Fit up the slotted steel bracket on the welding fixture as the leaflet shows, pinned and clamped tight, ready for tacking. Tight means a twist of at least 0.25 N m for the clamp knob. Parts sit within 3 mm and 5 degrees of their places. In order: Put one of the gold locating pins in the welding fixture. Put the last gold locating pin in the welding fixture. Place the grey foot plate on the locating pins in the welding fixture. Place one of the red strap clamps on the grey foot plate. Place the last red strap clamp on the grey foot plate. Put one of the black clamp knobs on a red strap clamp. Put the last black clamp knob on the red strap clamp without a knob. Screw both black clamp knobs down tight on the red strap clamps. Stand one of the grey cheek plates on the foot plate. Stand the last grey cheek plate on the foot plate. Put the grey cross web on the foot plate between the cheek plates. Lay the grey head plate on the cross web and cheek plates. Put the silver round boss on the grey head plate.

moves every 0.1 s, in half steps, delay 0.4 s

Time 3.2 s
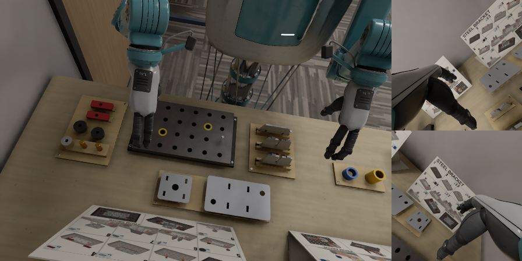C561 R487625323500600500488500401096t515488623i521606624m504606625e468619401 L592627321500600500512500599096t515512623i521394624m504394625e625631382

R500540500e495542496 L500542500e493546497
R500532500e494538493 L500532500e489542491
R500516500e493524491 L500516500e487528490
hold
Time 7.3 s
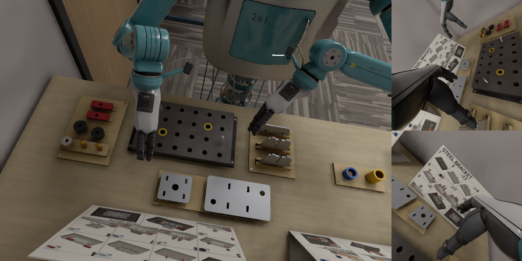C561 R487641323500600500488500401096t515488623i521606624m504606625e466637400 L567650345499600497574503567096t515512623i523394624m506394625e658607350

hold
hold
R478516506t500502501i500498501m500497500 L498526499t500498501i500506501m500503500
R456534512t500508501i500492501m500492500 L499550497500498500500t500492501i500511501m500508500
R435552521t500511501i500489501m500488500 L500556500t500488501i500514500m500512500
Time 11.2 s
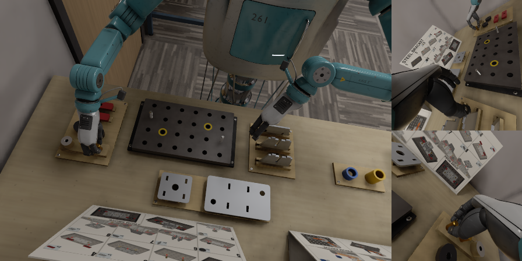C561 R442686334500600500486500401011t515533625i521559626m504558625e459639428 L568664345500600500573500568057t515489625i524417625m506417625e659613353

Rt501505499i500494498
R500500500t501506498m500499500
R502490501t501507498i499493498m500498500
R502474501
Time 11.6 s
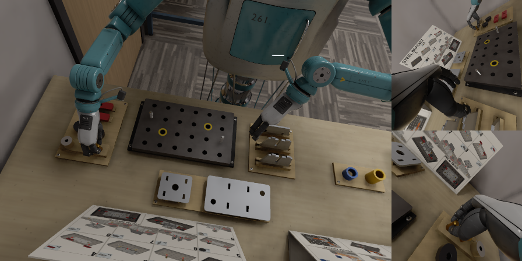C561 R442686334500600500486500401009t515535624i521559625m504558624e459639428 L568664345500600500573500568057t515489625i524417625m506417625e659613353

R501458503m500498499
R499454502
R497462501t502509498i500493498
R498476499t502510497i500492497m500498499
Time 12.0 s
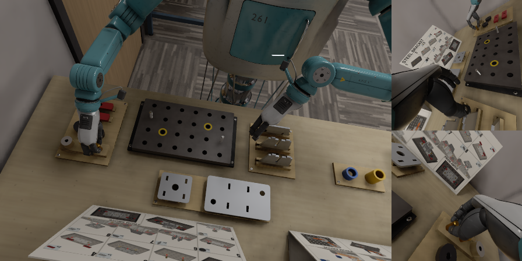C561 R442684334500600500486500401008t515535624i521558625m504558625e459639428 L568664345500600500573500568057t515489625i524417625m506417625e659613353

R498490499t502512497i500491497
Rm500497499
hold
hold
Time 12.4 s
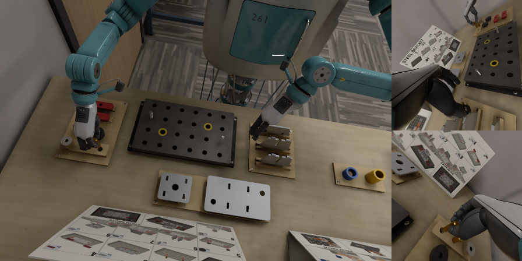C561 R442676335500600500486500401008t515535624i521558625m504557624e456636429 L568664345500600500573500568057t515489625i524417625m506417625e659613353

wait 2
R527500507
R558500517e522520520
R591500527
R610496532
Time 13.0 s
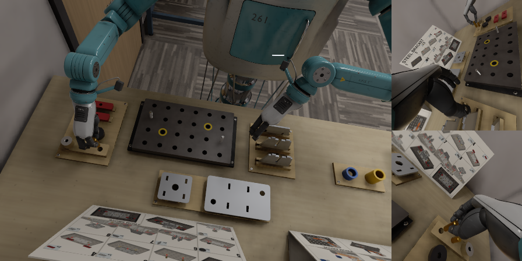C561 R442676334500600500486500401007t515535624i522558626m504557624e456636429 L568664345500600500573500568057t515489625i524417625m506417625e659613353

R619494536
R622494535
R623498538
R623500538
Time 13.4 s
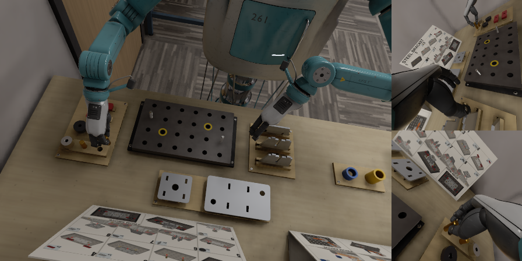C561 R452676337500600500486500401007t515536624i522558626m504557624e460639432 L568664345500600500573500568057t515489625i524417625m506417625e659613353

R623502538
R626502537
R625500532
R625498528
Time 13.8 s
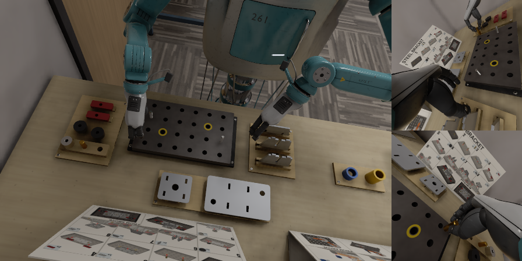C561 R478675345500600500486500401007t515536624i522558626m504557624e469646438 L568664345500600500573500568057t515489625i524417625m506417625e659613353

R620498528
R612498529
R580508526
R548516520
